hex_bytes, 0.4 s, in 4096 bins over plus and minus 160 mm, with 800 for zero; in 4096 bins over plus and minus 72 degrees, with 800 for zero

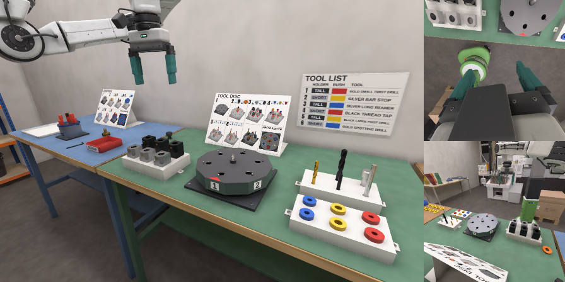R -161 30 576, 0 100 0, 96 0 -27, 94. Base. Camera 415, -1 36 93, 100 4 0

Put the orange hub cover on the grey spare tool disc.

BE565A9C57FE7FC7F33677FC7FD800
